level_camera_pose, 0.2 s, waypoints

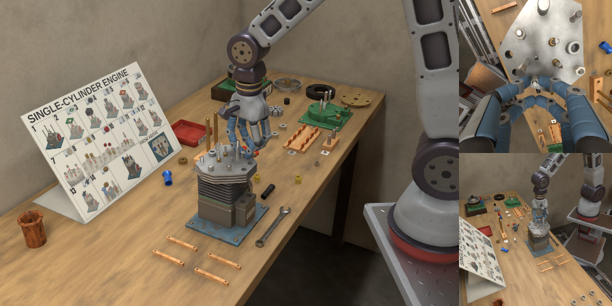R 46 574 972, 2 100 2, -72 0 69, 9, tips 18 -14 146, 18 11 145, -18 6 143, -18 -6 144. Base. Camera 761, 0 52 86, 100 0 0
R512644493502600502428500569009t500500500i500500500m500500500r500500500 B500500500

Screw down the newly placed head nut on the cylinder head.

R513644491500600500470500595000t500516493i500481491m500486493r500514493
